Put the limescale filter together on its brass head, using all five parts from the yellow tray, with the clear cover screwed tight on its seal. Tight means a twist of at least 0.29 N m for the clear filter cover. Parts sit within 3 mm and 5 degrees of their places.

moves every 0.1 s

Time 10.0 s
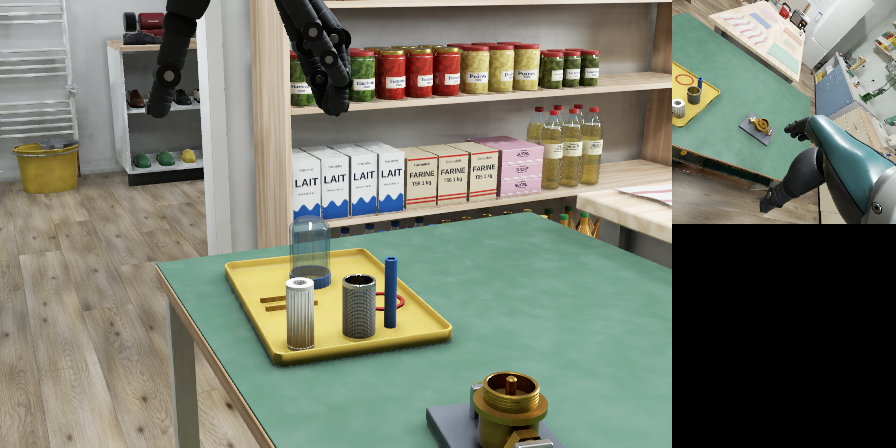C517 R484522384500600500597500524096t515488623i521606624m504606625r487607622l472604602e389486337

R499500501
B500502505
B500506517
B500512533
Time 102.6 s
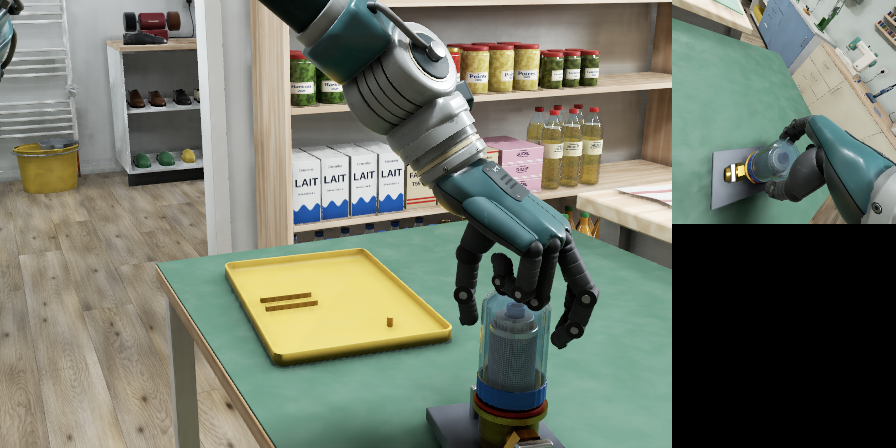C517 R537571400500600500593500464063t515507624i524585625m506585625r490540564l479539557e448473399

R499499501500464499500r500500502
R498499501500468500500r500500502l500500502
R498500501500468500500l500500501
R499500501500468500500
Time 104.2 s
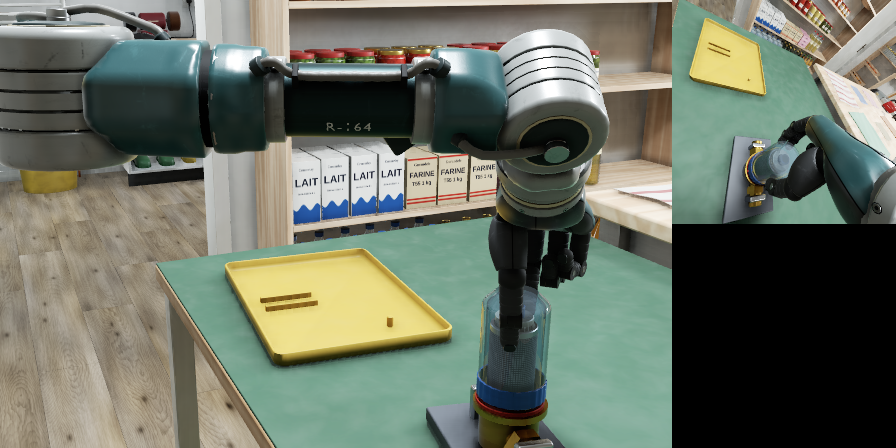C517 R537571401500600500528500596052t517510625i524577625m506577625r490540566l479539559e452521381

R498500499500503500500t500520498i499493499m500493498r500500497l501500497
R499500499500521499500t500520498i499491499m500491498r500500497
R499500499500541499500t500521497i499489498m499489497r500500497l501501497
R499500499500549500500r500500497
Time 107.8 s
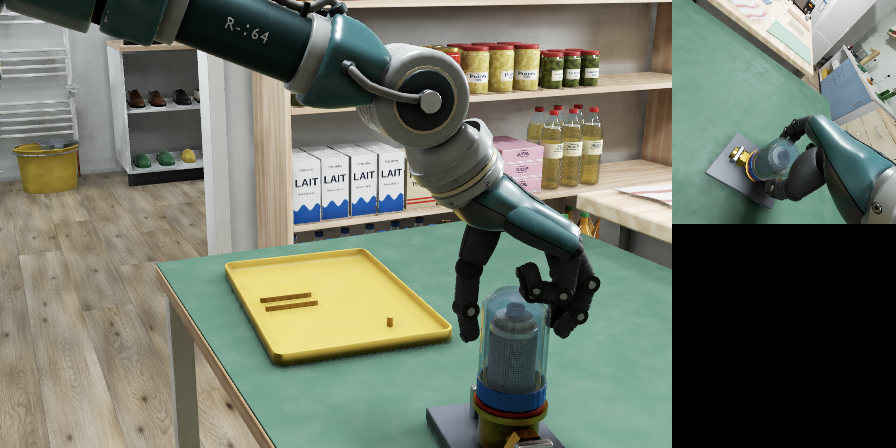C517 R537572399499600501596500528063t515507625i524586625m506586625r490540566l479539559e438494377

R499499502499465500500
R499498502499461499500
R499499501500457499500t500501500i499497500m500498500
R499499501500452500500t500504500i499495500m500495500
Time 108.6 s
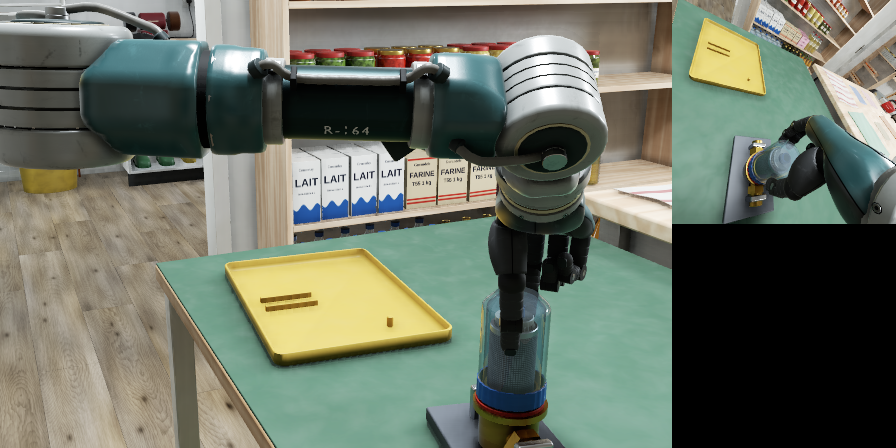C517 R537572400500600501528499596053t516510625i524579625m506579625r490540566l479539559e452520381

R498499499499500500500i500499500m500498500
Rt500506499i500497499m500497499r500500499
Rt500515498i499494499m500494498r500500497l500501498
Rt501520498i499491499m500491498l501500497
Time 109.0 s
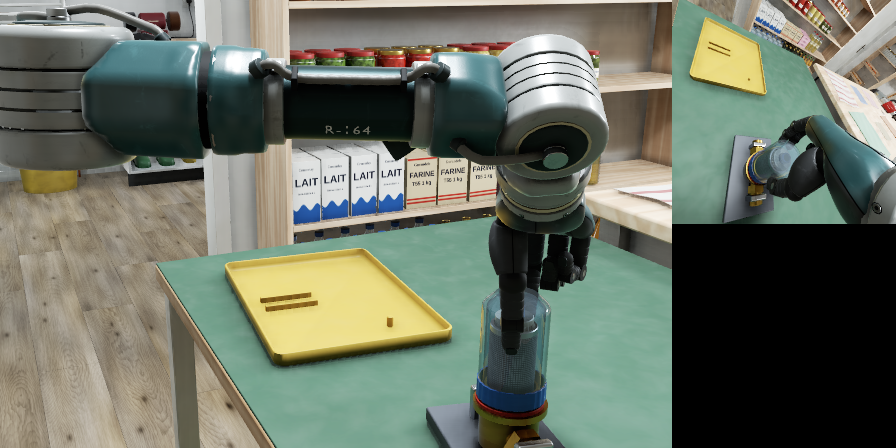C517 R537572400500600500528500596051t515512624i524578625m506578625r490541564l479539558e452520381

Ri499490499m500491498r500500497l501501497
R498499500500511500500t501519498i499488499m500489498r500500497l501501497
R499499500499532500500
R498499500499546500500r500500497l500500498
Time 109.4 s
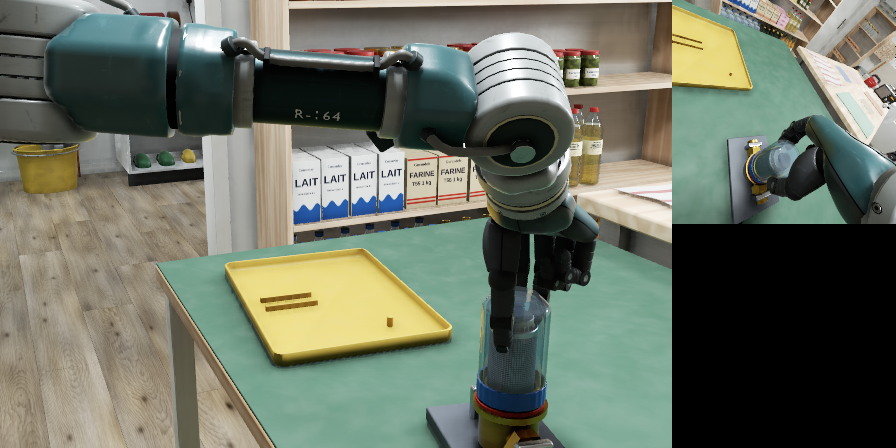C517 R537572400499600500555501583050t515512625i524577626m506577625r490541561l479540555e447516378

R498500499500548499500
R498500499500545499500r500501497l500500498
R498500499500540500500
R499500499500535500500e498464511
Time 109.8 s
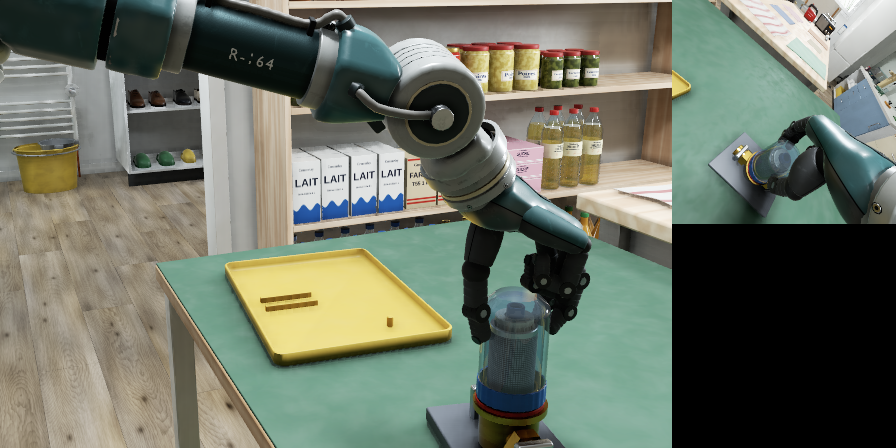C517 R537572400500600501594500535050t515513625i524577626m506578626r490541558l479540552e438501375

R499499498500533500500t502519497r500501498l500501499
R498499499499532500500
R498499499499532500500
R498499499499531500500r500501499l500501499
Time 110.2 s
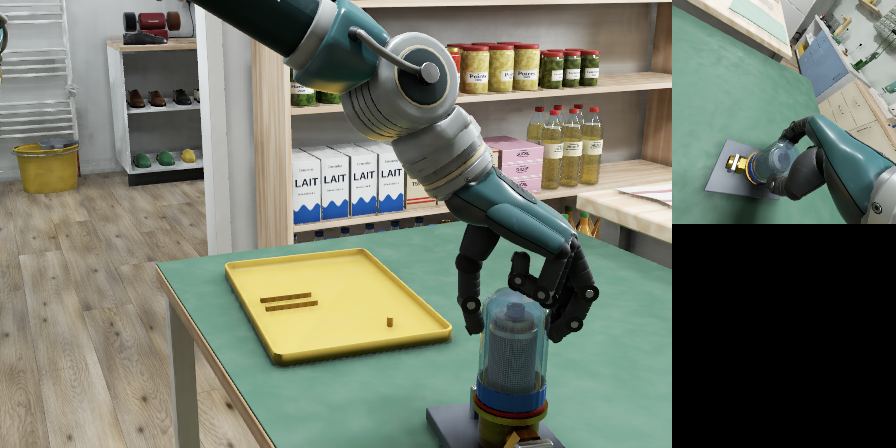C517 R537572400500600500599500489050t516512625i524577626m506577626r490542556l478541551e441483386

R498499500500531499500
R498499499500536500500
R498500499500543500500e525490535
R498500499500549500500
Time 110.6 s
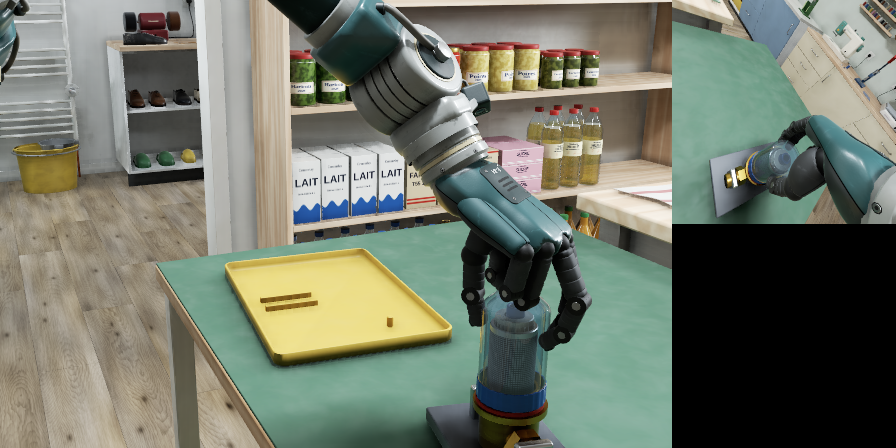C517 R537572400500600500577500437050t516512624i524577626m506577625r490543556l478542551e450473402

R498500499499553500500e530505533
R497500499500555500500
R497500500500555500500e532520530
R497500500500555500500
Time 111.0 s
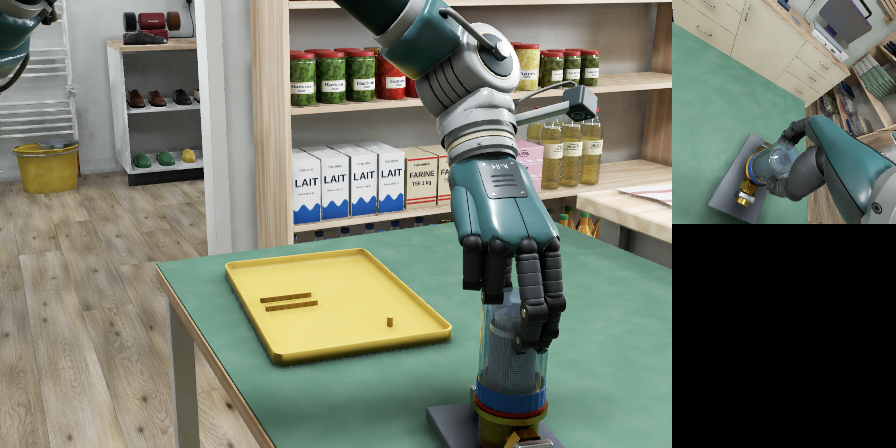C517 R537572399501600499507499400050t515511624i524576626m506576625r490543556l478542551e462477415

R497500500500556501500
R497500500501545500500
R497500500501523500500e513518510
hold
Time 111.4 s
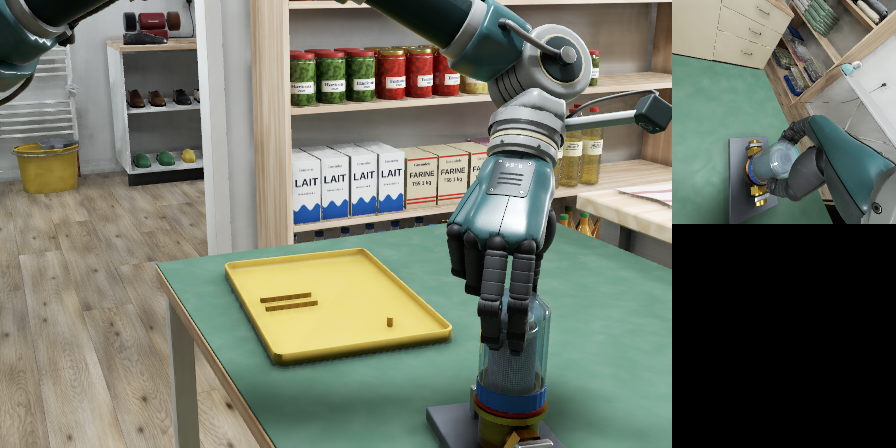C517 R537572400500600500457500410050t515511624i524576626m506576625r490543556l478542551e471486422

hold
hold
R498499500500500500500t501512499i499495499m500495499
R498499500500497500500t500501500i500499500m500499500
R499500500500479500500t500499500i500501500m500501500
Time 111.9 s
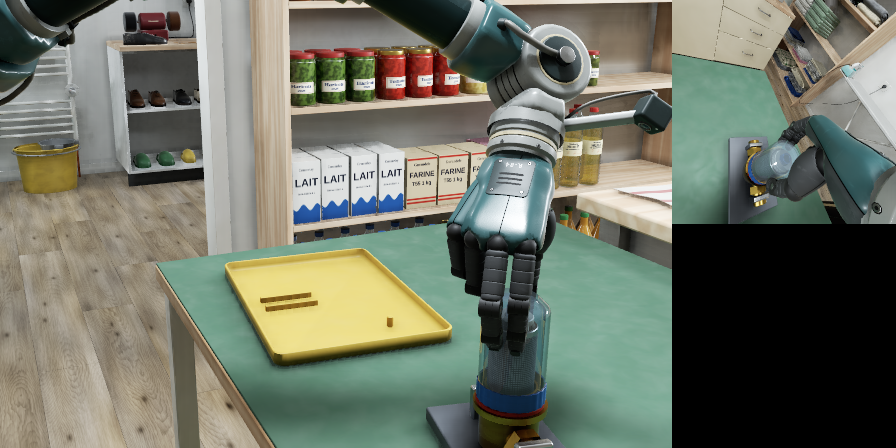C517 R537572399500600500461500408052t516510624i524577626m506577626r490543556l478542551e471486423

R499500500500459500500t500499500i500502500m500502500
R499499500500449500500t500499500i500502500m500502500e476475478
R499499500500447500500t499498500i500502500m500503500
R500499501500447500500t499494500i500508500m500508500r500498502l500499501e473484472
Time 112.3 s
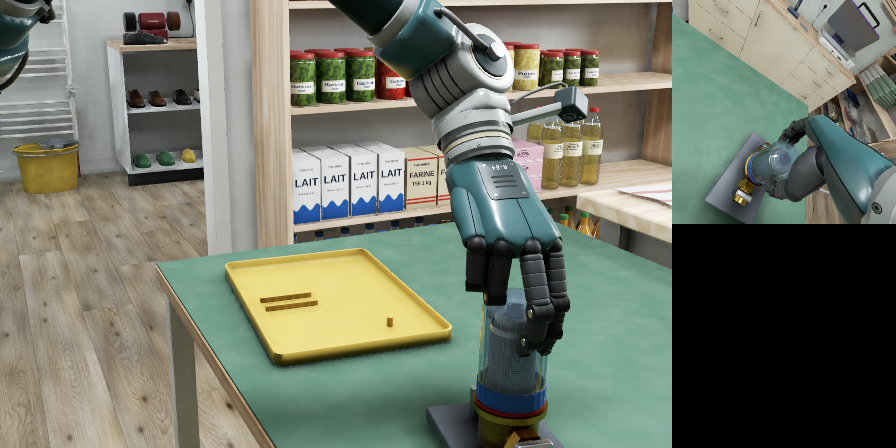C517 R537572399500600500534500406057t515508624i524580626m506580626r490543556l478542551e461476414

R500499501501448499500t499504500i500496500m500496500r500497510l501497509
R500499501501448499500t500506500i500495500m500495500r500498510e473497467
R499499501500452499500t500506500i500496500
R499499501499470499500t500501500i500499500m500499500
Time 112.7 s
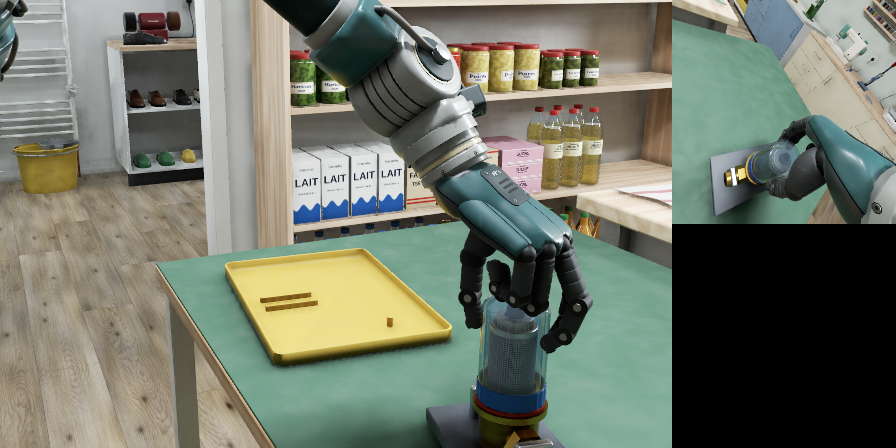C517 R537572400500600500588500452053t515510624i524579626m506578626r490540566l479539559e450473401

R499499501500489499500t500507500i499495499m500496499r500500499l500501500
Rt500515499i499491499m500493498r500500497l500500498
R499499501500500500500t501520497i499489498m500491497l501500497
Rr500500497l501500497
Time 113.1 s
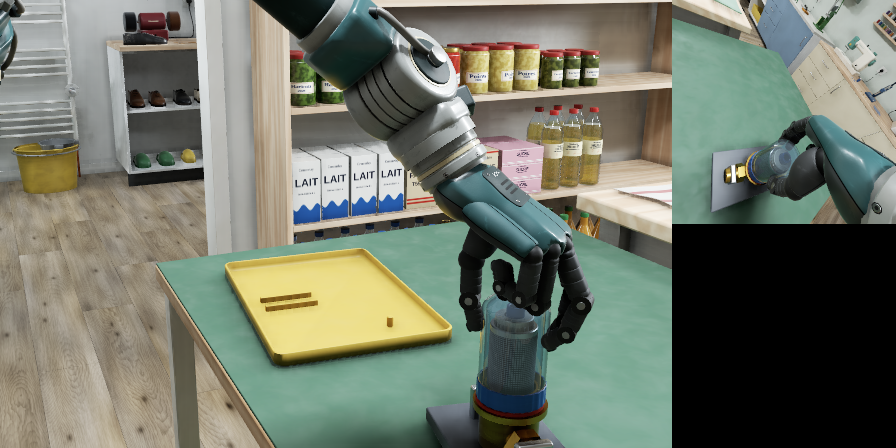C517 R537572400500600500590500456050t515512624i523577625m506577625r490540563l479539557e448474399

Rt501520497i499488498m500490497r500500497l501500497
R499499501500502499500m500490498r500500497
R499499501500510500500r500500497l500500498
R498499501500518500500
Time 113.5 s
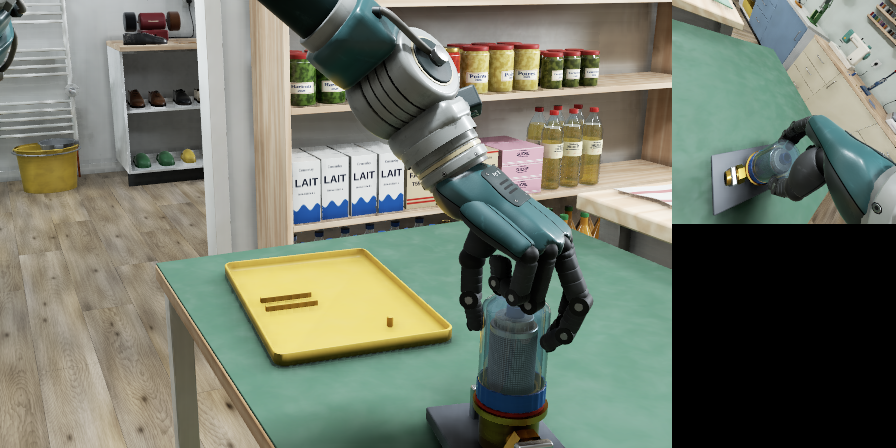C517 R537572400500600500585500447049t513512624i524577625m506577625r490540560l479539554e449474400

R498498500500522500500t503519497r500501497l500500498
R498498500500523500500e513500515
R498498500500523500500
R498498500500523500500t504520497r499501499l500501499
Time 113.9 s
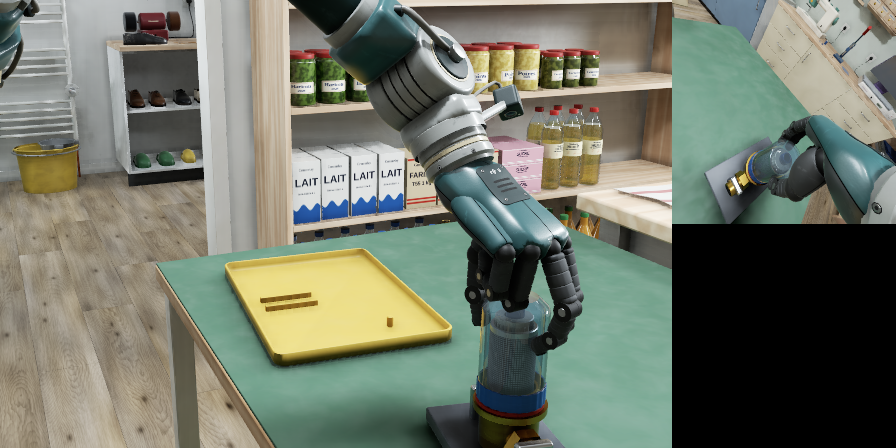C517 R537572400500600500563500422050t513512624i524577625m506577625r490541558l479539553e454473406

R498498500500523500500
R498498500500523500500
R498498500500523500500t505520497r500501499l500501499e515508514
R498498500500523500500
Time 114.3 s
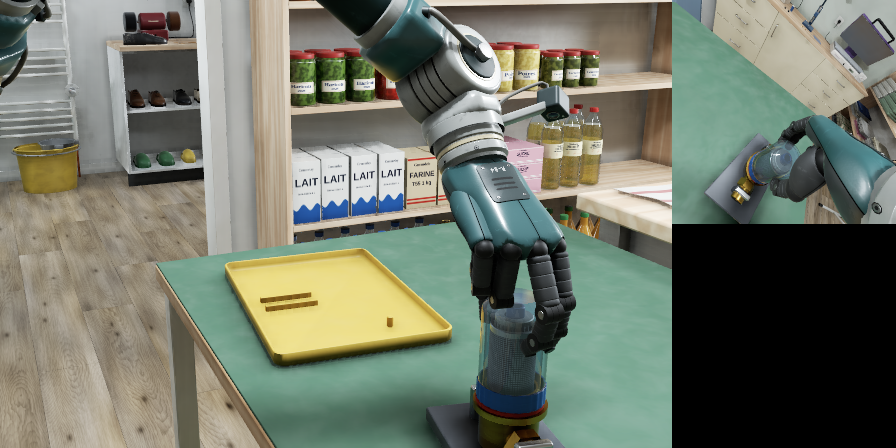C517 R537572400500600500537500407049t510512624i524576625m507577626r490542557l479540552e459475412

R497498500500523500500t509520498i498490498r500501499l500501499
R497498500500523500500t512520498m499489497r500501499
R498499500500496500500t515520498m498488497
Rt517521498
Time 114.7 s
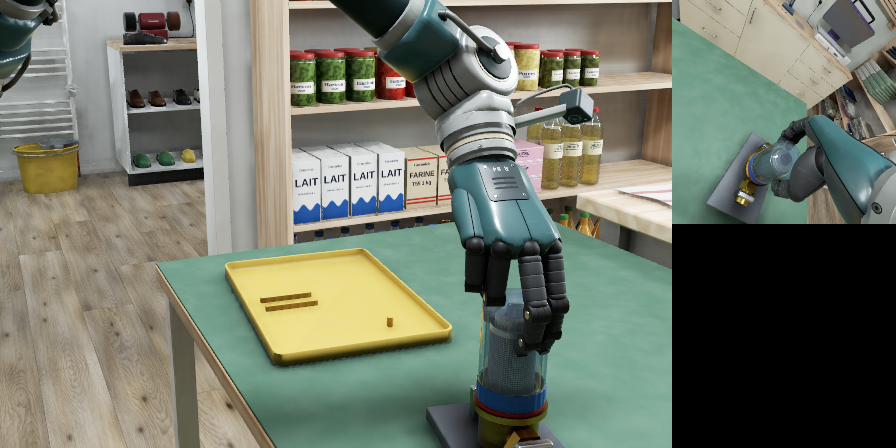C517 R537572399500600500525500403049t511512624i524576625m506576625r490543556l478541551e462477414

hold
Rm500491497
hold
R499499500500500500500
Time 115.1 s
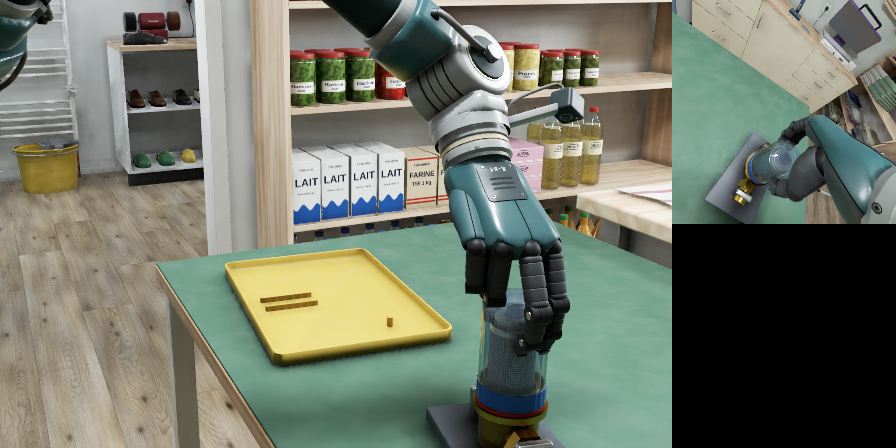C517 R537572399500600500527500404049t512511624i524576625m506576625r490543556l478541551e461476413

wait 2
Rt513521497
Rt511518498i498491499m500493498
R500499501t505508500i499496500m500497500
R500498502500502499500t499500500i500501500m500501500
Rt500499500i500501500m500501500
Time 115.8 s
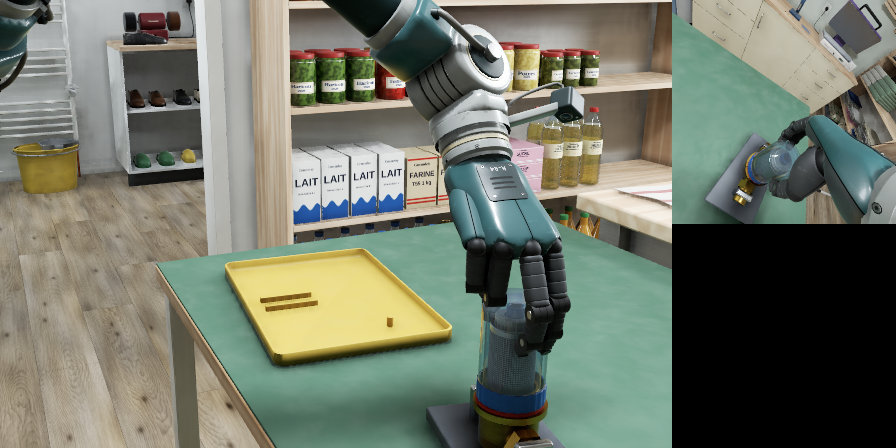C517 R537572399500600500527500404051t511511624i525577626m506577626r490543556l478541551e461476413

R500497501t501498500i500502500m500501500
R499494501500501500500t502498500i500502500m500501500
R498489500t502496500i500505500m500504500
R497481500t502492500i500511500m500512499r500497503l501498503
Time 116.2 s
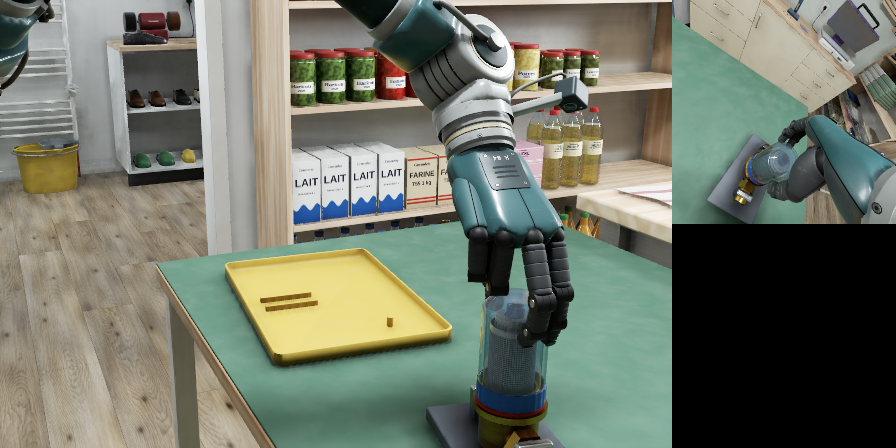C517 R537569400501600500525500403060t513507624i525582626m505581626r490543556l478541551e460476413

R497473499t502489500i499514500m501516499r500498506l500498505
R498463500t502494500m501511500r500499505l500499504
R499454502r500500503l500500502
R499454502r500500502l500500503e488493492
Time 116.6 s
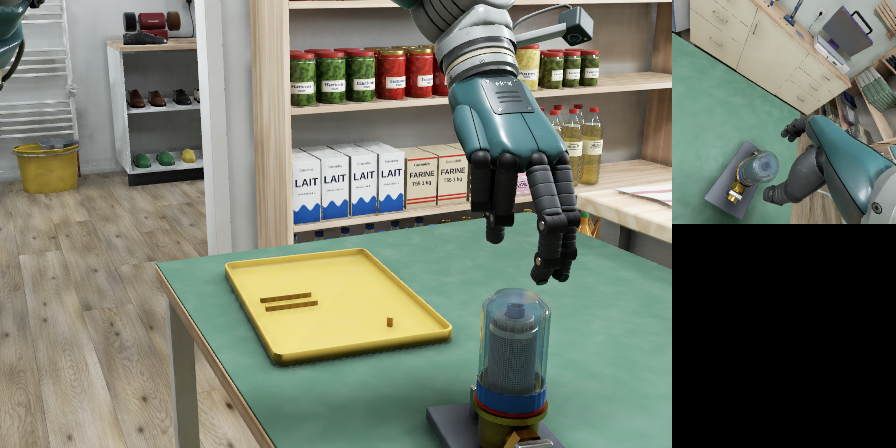C517 R537552400501600500525499403080t515499624i524594626m506595626r490540562l478540556e455470412

R499460501r500500502l500501503
R499469500r500500502l500500502
R499475500r500500502l501500501e496499495
R499483500r500500502e498504491
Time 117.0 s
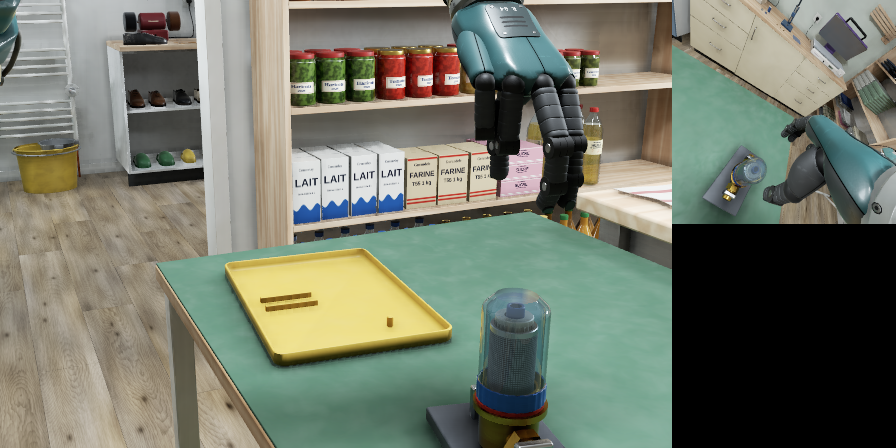C517 R537540400501600500525500403080t515499624i524594625m506595626r490540564l479540558e451468409

R499489499r500500502l500500501
R498495499l500499501
R498497500
hold
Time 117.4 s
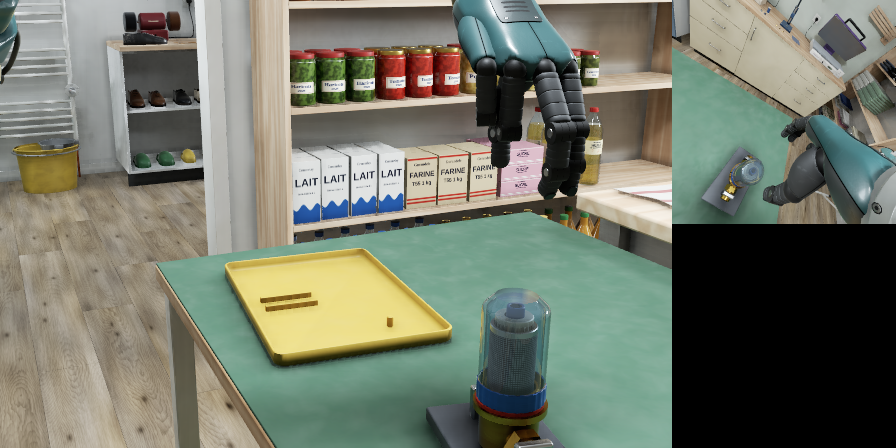C517 R537538400500600500525500403080t515499624i524594626m506595626r490540566l479539560e450468408

hold
hold
hold
hold
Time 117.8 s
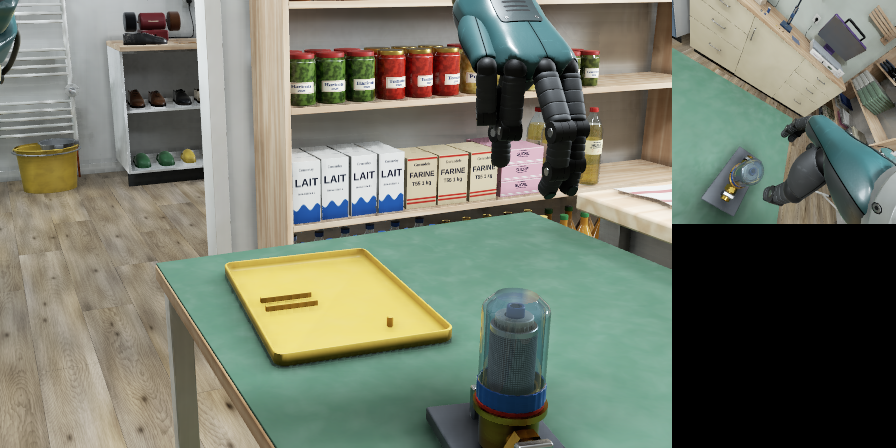C517 R537538399500600500525500403080t515499624i524594626m506595626r490540566l479539560e450468408

hold
hold
hold
hold
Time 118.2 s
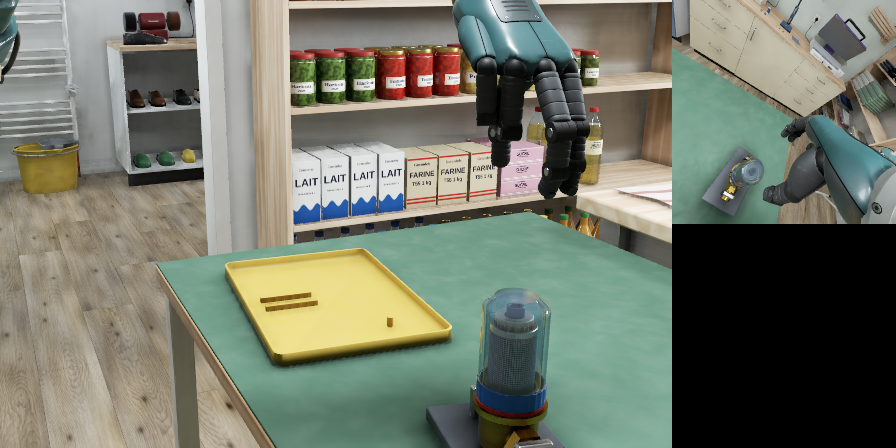C517 R537538400500600500525500403080t515499624i524594626m506595626r490540566l479539560e450468408

done
